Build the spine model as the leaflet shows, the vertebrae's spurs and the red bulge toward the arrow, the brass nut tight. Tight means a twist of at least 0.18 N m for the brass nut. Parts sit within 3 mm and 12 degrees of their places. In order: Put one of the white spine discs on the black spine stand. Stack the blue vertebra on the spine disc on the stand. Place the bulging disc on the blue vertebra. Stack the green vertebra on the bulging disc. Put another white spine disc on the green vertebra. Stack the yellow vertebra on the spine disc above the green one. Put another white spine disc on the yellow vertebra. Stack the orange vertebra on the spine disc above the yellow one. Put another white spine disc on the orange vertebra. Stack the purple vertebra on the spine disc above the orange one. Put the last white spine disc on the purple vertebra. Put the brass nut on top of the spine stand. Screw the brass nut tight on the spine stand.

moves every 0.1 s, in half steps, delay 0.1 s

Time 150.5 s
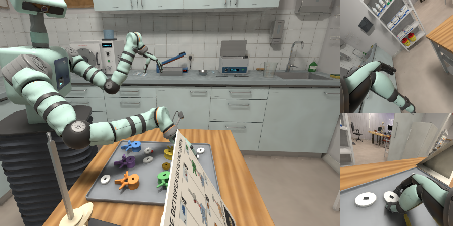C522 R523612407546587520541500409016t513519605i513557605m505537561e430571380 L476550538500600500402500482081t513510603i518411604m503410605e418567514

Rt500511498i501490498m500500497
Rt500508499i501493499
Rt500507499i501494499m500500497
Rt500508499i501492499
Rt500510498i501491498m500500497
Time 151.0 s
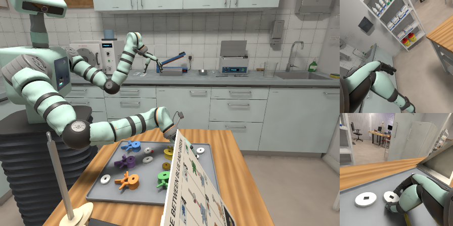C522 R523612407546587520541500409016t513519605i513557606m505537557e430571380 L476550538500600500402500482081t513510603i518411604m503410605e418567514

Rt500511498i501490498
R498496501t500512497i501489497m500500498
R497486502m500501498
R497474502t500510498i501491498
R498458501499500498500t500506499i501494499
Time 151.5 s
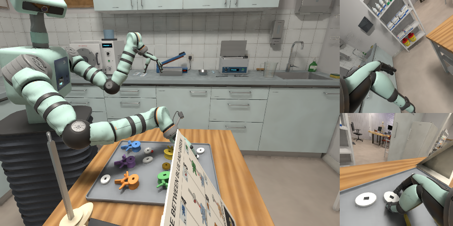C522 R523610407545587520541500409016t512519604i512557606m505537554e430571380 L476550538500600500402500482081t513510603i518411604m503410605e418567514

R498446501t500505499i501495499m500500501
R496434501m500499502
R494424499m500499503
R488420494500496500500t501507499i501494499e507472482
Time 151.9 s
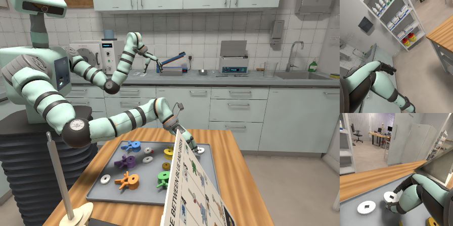C522 R523598407546587520541499409016t512519605i512558606m505537555e431568378 L476550538500600500402500482081t513510603i518411604m503410605e418567514

R480422487500492500500t501508499i501493499m500500501e500468470
R473426478500490500500i501492498
R469430473500488500500t501509498i501490497m500501499
R465430471498488501500t501510498i502489497m500500498
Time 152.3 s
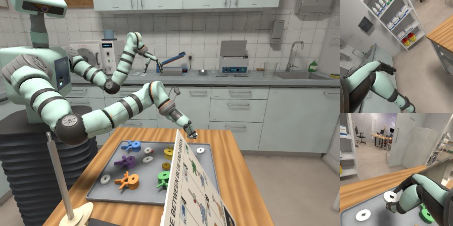C522 R518582403545586523547499412016t512519605i513558606m505537556e428561370 L476550538500600500402500482081t513510603i518411604m503410605e418567514

R464434470500488503500t501511497m500500498
R462436467500486500500m500500498
R460438465500484500500t501511498
R458440465500484500500m500501499
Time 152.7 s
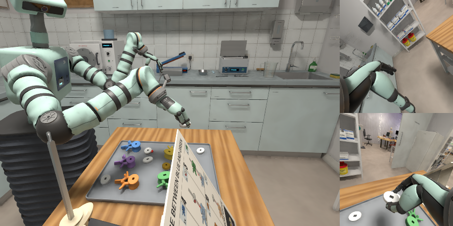C522 R511568396542586527555499417016t513519604i513557605m505537554e422554359 L476550538500600500402500482081t513510603i518411604m503410605e418567514

R458442465501486502500
R458442462500486503500
R458442459498484501500
R458444459500484500500
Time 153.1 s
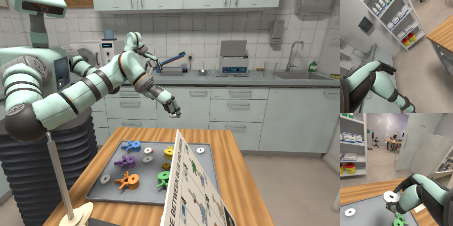C522 R502556388539587531565499424016t513519605i513557605m505538553e412545350 L476550538500600500402500482081t513510603i518411604m503410605e418567514

R458446459500484500500
R457448455498482501500
R458452452498482501500
R460456448500484500500
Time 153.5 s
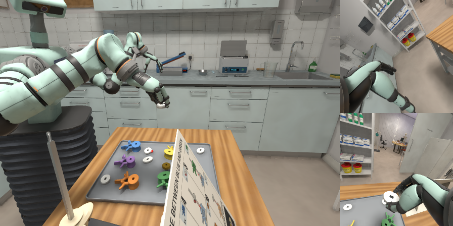C522 R493545378534587536574499433016t513519605i513557605m505538553e401541344 L476550538500600500402500482081t513510603i518411604m503410605e418567514

R461460447500484500500
R462464444498484501500e476520496
R459468441500484503500e483520498
R461472437500484503500
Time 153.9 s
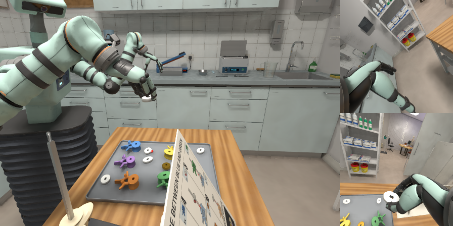C522 R484537366529587540582498443016t513519605i513557605m505538553e395544343 L476550538500600500402500482081t513510603i518411604m503410605e418567514

R461476434498484501500
R463480433500484500500
R463486433500484500500
R463490430498484501500
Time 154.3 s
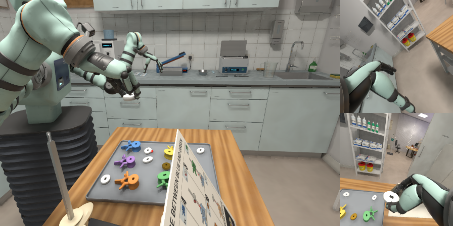C522 R476532351524587544589498454016t513519605i513557605m505538553e391547342 L476550538500600500402500482081t513510603i518411604m503410605e418567514

R466492430498484501500
R466490430498484501500e504490499
R466490433498484501500e509484498
R472490444498486501500t502511498i500490498
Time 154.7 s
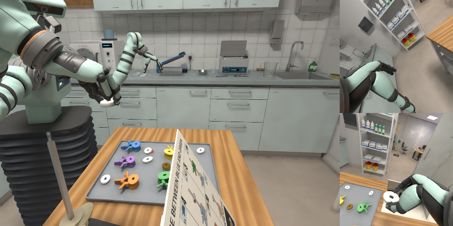C522 R469530335518587546594498466016t513519605i513557605m505538553e391545342 L476550538500600500402500482081t513510603i518411604m503410605e418567514

R476492453498490501500
R480494465498494501500
R486496478498496501500
R490496490500496500500
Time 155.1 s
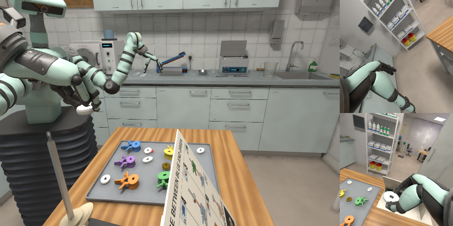C522 R464530325514587547596499473016t514520605i512558606m505538553e391541341 L476550538500600500402500482081t513510603i518411604m503410605e418567514

Rt501509498i502490498
Rt500506499i501493499
R497496502498502501500t500505499i501494499m500499502
Rm500499503
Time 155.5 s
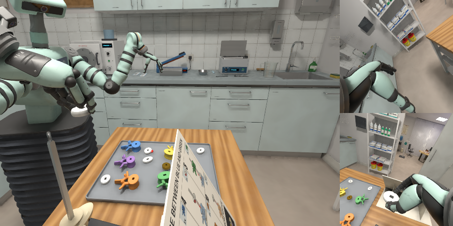C522 R464530324514587548597499474016t514520605i512558606m505538553e391540341 L476550538500600500402500482081t513510603i518411604m503410605e418567514

hold
Rm500500502
hold
R496496501
R490496497
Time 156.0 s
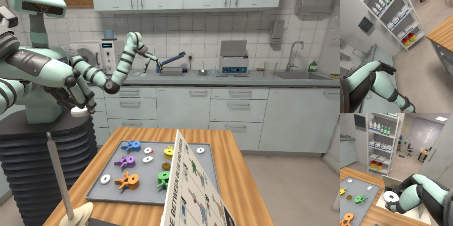C522 R463529324514587547597499474016t514519605i512558606m505537556e391540341 L476550538500600500402500482081t513510603i518411604m503410605e418567514

R484498495
R475498494
R470498493
R464500490t499505499
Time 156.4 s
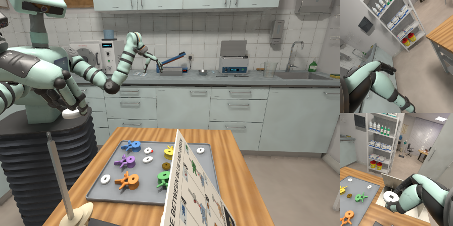C522 R459530322514587547596499474016t514519605i512558606m505537556e388541340 L476550538500600500402500482081t513510603i518411604m503410605e418567514

R462502487498500501500
R461504489
R468508492
R478512494
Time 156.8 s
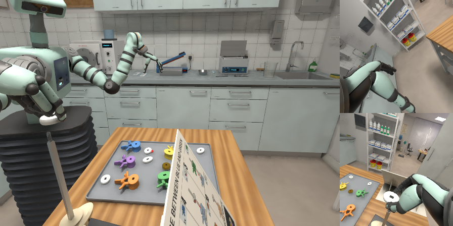C522 R452532319514587547596499474016t513519605i512558606m505537556e384544340 L476550538500600500402500482081t513510603i518411604m503410605e418567514

R486514498e498518504
R493514500e505516504
R497508502
hold
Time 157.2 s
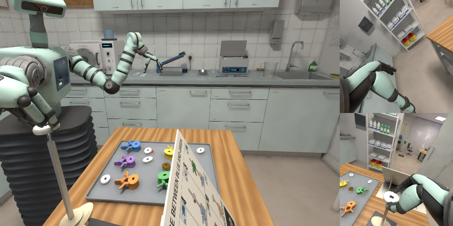C522 R450535319514587547596499474016t513519605i512558606m505537556e383547341 L476551538500600500402500482081t513510603i518411604m503410605e418567514

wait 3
R498498501
hold
R497498502
R496500501
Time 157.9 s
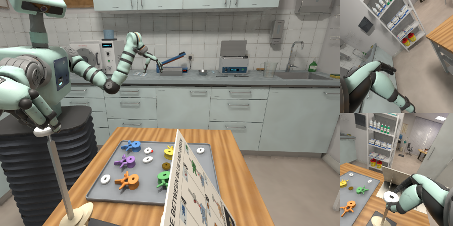C522 R450535319513587547597499474016t513519605i512558606m505537556e383547341 L476550538500600500402500482081t513510603i518411604m503410605e418567514

R496500501
R497500502
hold
R498500501
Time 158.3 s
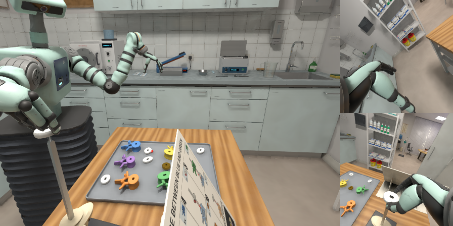C522 R450536319513587547596499474016t513519605i512558606m505537556e383548341 L476550538500600500402500482081t513510603i518411604m503410605e418567514

R498500501
R497496502
Rt499507499i501493499
hold
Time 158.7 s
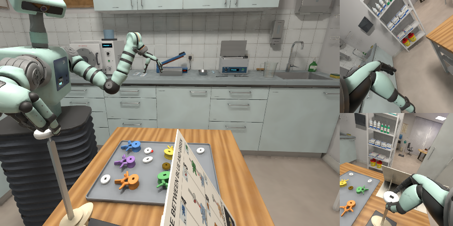C522 R450536319513587547597499474016t513519605i512558606m505537556e383548341 L476550538500600500402500482081t513510603i518411604m503410605e418567514

Ri501493498
hold
hold
Rt501507499i500495499
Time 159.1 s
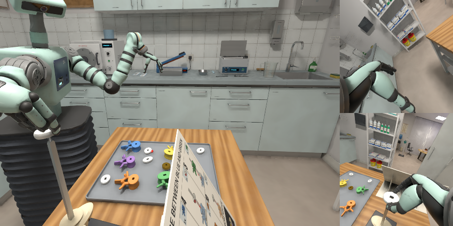C522 R450536319513587547597499474016t511518605i513557605m505537556e383548341 L476550538500600500402500482081t513510603i518411604m503410605e418567514

hold
hold
R497496502
R495496504
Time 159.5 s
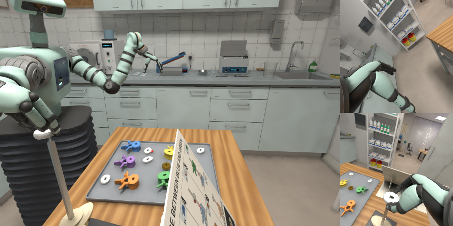C522 R450536319513587547597499474016t512519605i512557606m505537556e383548341 L476550538500600500402500482081t513510603i518411604m503410605e418567514

hold
hold
R497498502
hold
hold
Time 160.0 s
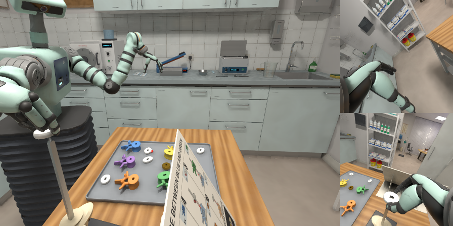C522 R450537319513587547596499474016t512519605i512558606m505537556e383548341 L476550538500600500402500482081t513510603i518411604m503410605e418567514

R497498502
hold
R496498501
R496498501
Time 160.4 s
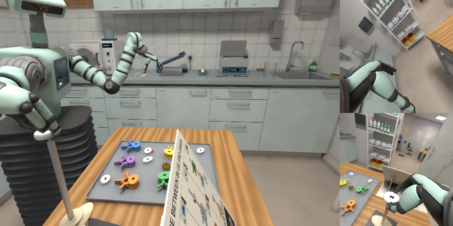C522 R450537319513587547596499474016t512519605i512558606m505537556e383548341 L476550538500600500402500482081t513510603i518411604m503410605e418567514

R497500502
hold
R497498502
R497498502
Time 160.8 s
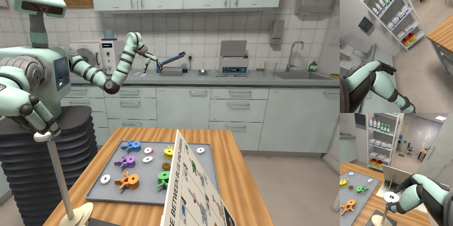C522 R450538319513587547596499474016t512519605i512558606m505537556e383549341 L476550538500600500402500482081t513510603i518411604m503410605e418567514

R498498501
R498500501
hold
R497498502
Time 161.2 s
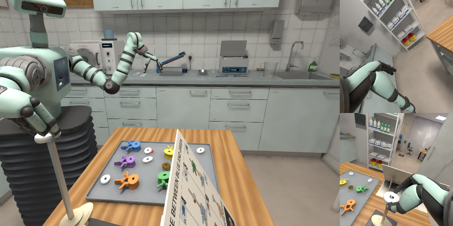C522 R450538319513587547597499474016t512519605i512558606m505537556e383549341 L476550538500600500402500482081t513510603i518411604m503410605e418567514

hold
R497498502
hold
R496500501t502506499i501494499
hold
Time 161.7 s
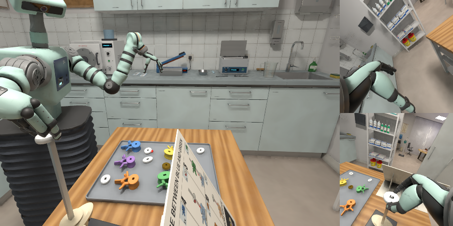C522 R450539319513587547597499474016t512519605i512558606m505537556e383550341 L476550538500600500402500482081t513510603i518411604m503410605e418567514

R497498502
hold
hold
hold
R497498502
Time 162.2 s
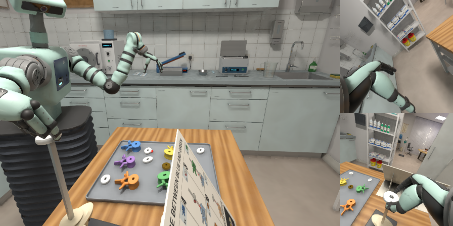C522 R450539319513587547597499474016t513519605i512558606m505537556e383550341 L476550538500600500402500482081t513510603i518411604m503410605e418567514

R497500502
R497500502
R497500502
R497500502
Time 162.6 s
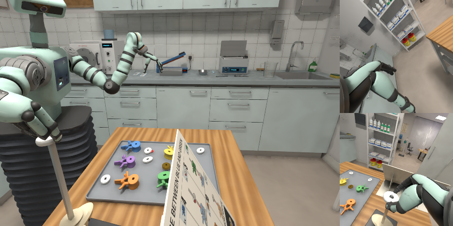C522 R450540319513587547597499474016t513519605i512558606m505537556e382551341 L476550538500600500402500482081t513510603i518411604m503410605e418567514

R497500502
R497500502
R496502501
R497502500t499506499
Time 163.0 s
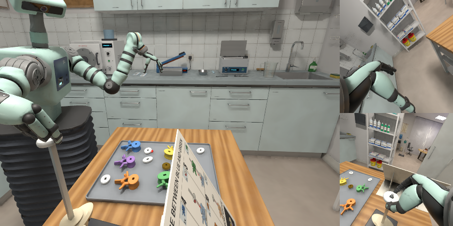C522 R450541319513587547597499474016t513519605i512558606m505537556e382551342 L476550538500600500402500482081t513510603i518411604m503410605e418567514

R498500501
R497500502
R497500502
R497502502
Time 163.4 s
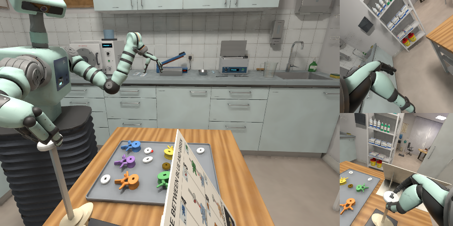C522 R450542319513587547596499474016t512519605i512558606m505537556e382552342 L476550538500600500402500482081t513510603i518411604m503410605e418567514

R497502502
R496500501
R496500501
R497504502
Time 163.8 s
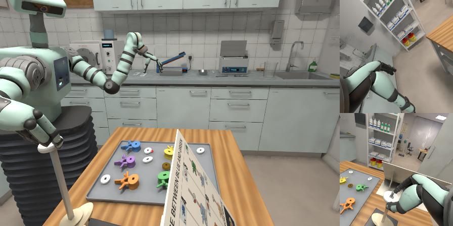C522 R450543319513587547596499474016t512519605i512558606m505537556e382553342 L476550538500600500402500482081t513510603i518411604m503410605e418567514

R497506502
R496506501
R496506501
R497508502
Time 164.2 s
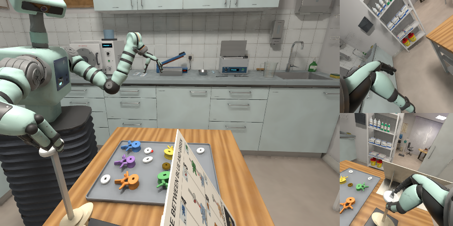C522 R450545319513587547597499474016t513519605i512558606m505537556e382554342 L476550538500600500402500482081t513510603i518411604m503410605e418567514

R498510501i501493498
R497508500
R497506502i501494499
R497508502
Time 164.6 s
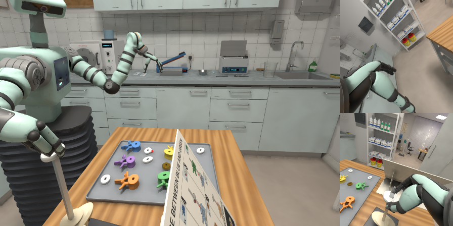C522 R450548319513587547596499474016t513519605i513558605m505537556e382556343 L476550538500600500402500482081t513510603i518411604m503410605e418567514

R498508501
R498508501
R497508502e509512505
R497508502
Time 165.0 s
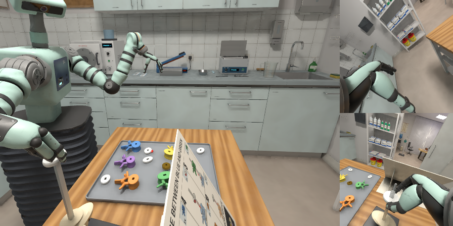C522 R450550319513587547596499474016t512519605i513558606m505537556e382559344 L476550538500600500402500482081t513510603i518411604m503410605e418567514

R498506501
R497506502
R497508502
R497508502
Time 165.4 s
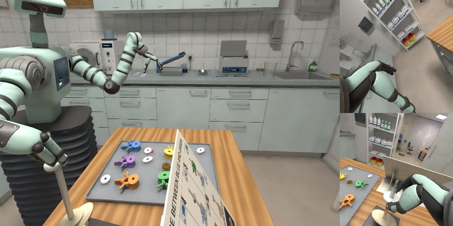C522 R450553319513587547596499474016t512519605i513558606m505537556e383561345 L476550538500600500402500482081t513510603i518411604m503410605e418567514

R497506502
R496508501
R497508500
R498506501
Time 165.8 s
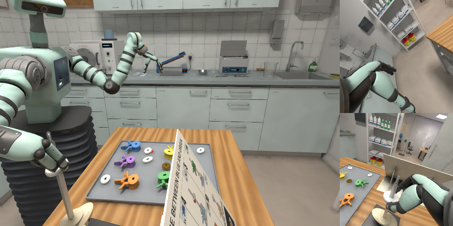C522 R450555319513587547597499474016t512519605i513558606m505537556e383562346 L476550538500600500402500482081t513510603i518411604m503410605e418567514

R497508502
R497508502
R498508501
R498508501
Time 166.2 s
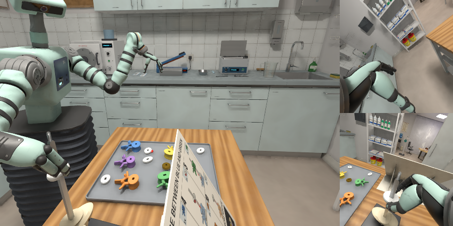C522 R450558319513587547596499474016t512519605i513558606m505537556e383564346 L476550538500600500402500482081t513510603i518411604m503410605e418567514

R497506502
R497506502
R497506502t501506499
hold
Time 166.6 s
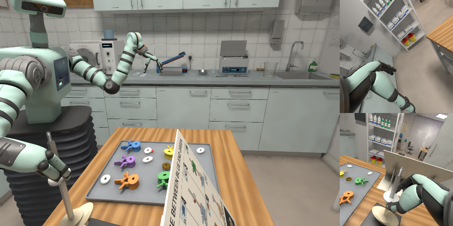C522 R450560319513587547597499474016t512519605i513558606m505537556e382566347 L476550538500600500402500482081t513510603i518411604m503410605e418567514

hold
hold
R498500501
R498504501
R496506501
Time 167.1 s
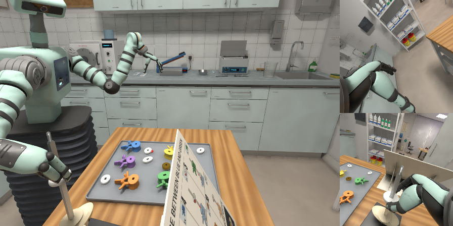C522 R450561319513587547596499474016t513519605i513558606m505537556e383566347 L476550538500600500402500482081t513510603i518411604m503410605e418567514

R496508501e508510507
R497508502
R497508502
R497508502
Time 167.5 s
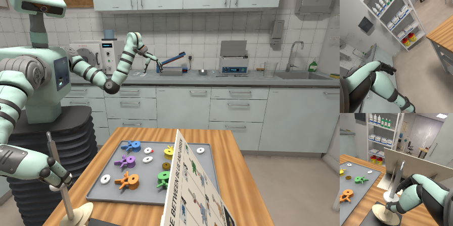C522 R450564319513587547597499474016t513519605i513558606m505537556e383568349 L476550538500600500402500482081t513510603i518411604m503410605e418567514

R498508501
R498508501
R497506502
R497506502
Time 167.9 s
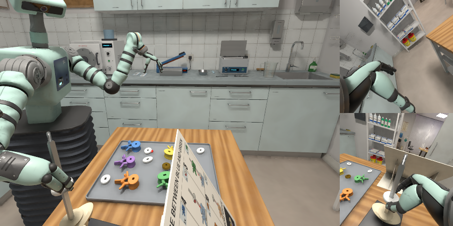C522 R450566319513587547596499474016t513519605i513558606m505537556e383570350 L476550538500600500402500482081t513510603i518411604m503410605e418567514

R496508501
R497508502
R497508502
R497508502
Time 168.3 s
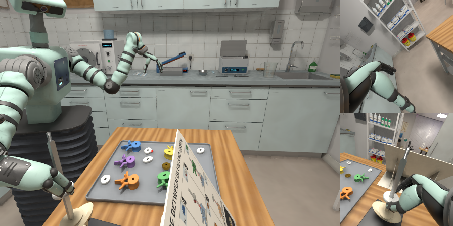C522 R450569319513587547596499474016t513519605i513558606m505537556e383571350 L476550538500600500402500482081t513510603i518411604m503410605e418567514

R497508500
R497508500
R497506502
R497508502
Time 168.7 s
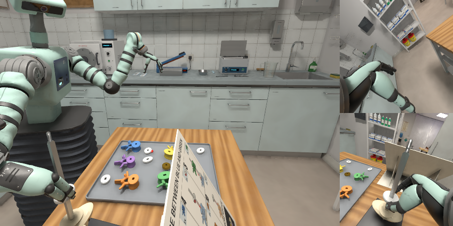C522 R450571319513587547597499474016t513519605i513558606m505537556e383573351 L476550538500600500402500482081t513510603i518411604m503410605e418567514

R498508501e510508507
R498508501
R497506502
R497506502
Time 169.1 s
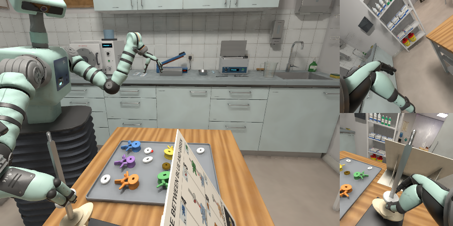C522 R450574319513587547597499474016t513519605i513558606m505537556e384574353 L476550538500600500402500482081t513510603i518411604m503410605e418567514

R497508502
R498508501
R498506501
R497506502
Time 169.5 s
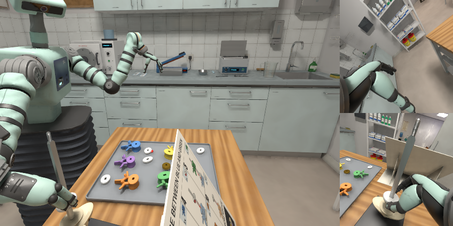C522 R450576319513587547597499474016t513519605i513558606m505537556e385576354 L476550538500600500402500482081t513510603i518411604m503410605e418567514

R496508501
R496508501
R498506501
R498506501
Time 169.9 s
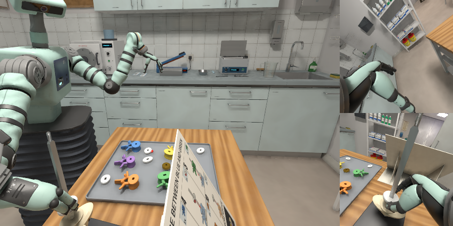C522 R450579319513587547597499474016t513519605i513558606m505537556e385577355 L476550538500600500402500482081t513510603i518411604m503410605e418567514

R498508501
R498508501
R497508502
R497508502
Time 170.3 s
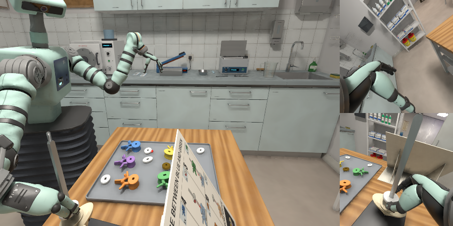C522 R450581319513587547597499474016t513519605i513558606m505537556e385578356 L476550538500600500402500482081t513510603i518411604m503410605e418567514

R497508502e510506507
R498506501
R498506501
R496506501
